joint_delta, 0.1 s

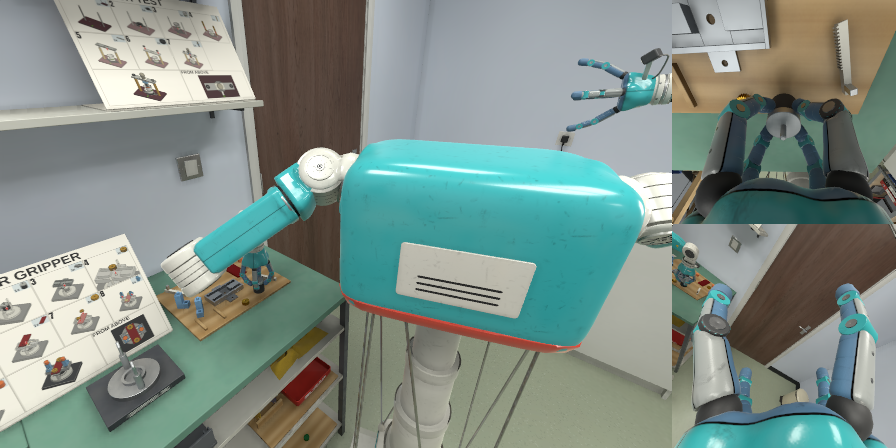R joints 43 56 20 120 -64 74 -90, 364 -235 620, 31 94 -14, 94 -33 -8, 126, tips 0 -73 123, 72 0 123, 0 72 123, -72 0 123. L joints -44 45 24 121 -127 86 18, 117 547 59, -1 1 -100, 91 41 -1, 30, tips 0 21 123, 22 0 123, 0 -22 123, -22 0 123. Torso joints 588. Base. Camera -559 65 668, 85 28 -45, 31 -95 1

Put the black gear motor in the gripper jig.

R497499502502500500499500 L462510578553553541502486t500484492i477500488m500523488r522500489 T501 B500500500
